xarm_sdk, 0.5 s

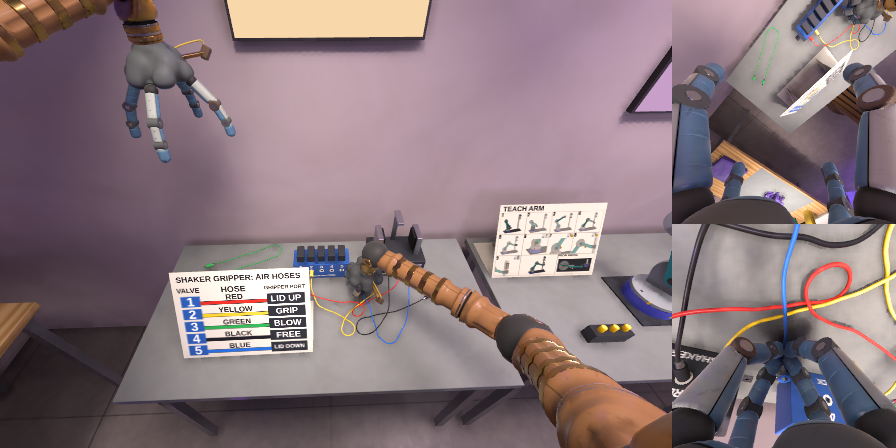R 741 -114 26, 26 10 -96, 38 90 19, 5, tips 0 -12 177, 12 0 176, 0 12 177, -14 0 177. L 765 336 657, 0 0 -100, 0 -100 0, 195, tips 0 110 179, 110 0 179, 0 -110 179, -110 0 179. Base. Camera 121 -2 962, 72 -3 -70, -4 -100 0
right.set_servo_cartesian([740.8, -114.0, 26.4, 168.6, 11.1, 154.7])
right.set_gripper_position(20)
right.move_thumb(0.0, -11.8, 177.0)
right.move_index(11.8, -0.2, 176.3)
right.move_middle(-0.4, 12.5, 176.9)
right.move_ring(-13.6, -0.5, 177.3)
left.set_servo_cartesian([764.7, 335.9, 657.5, -180.0, 0.1, 0.0])
left.set_gripper_position(850)
left.move_thumb(0.0, 109.8, 178.8)
left.move_index(109.8, 0.0, 178.8)
left.move_middle(0.0, -109.8, 178.8)
left.move_ring(-109.8, 0.0, 178.8)
base.move(0.0, 0.0, 0.0)

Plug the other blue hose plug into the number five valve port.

right.set_servo_cartesian([751.5, -108.5, 25.8, 163.7, 15.7, 152.9])
right.set_gripper_position(0)
right.move_thumb(0.0, -5.2, 173.6)
right.move_index(1.7, -0.4, 170.8)
right.move_middle(0.1, 1.5, 170.5)
right.move_ring(-2.0, -0.4, 170.7)
left.set_servo_cartesian([764.6, 336.2, 657.5, -180.0, 0.1, 0.0])
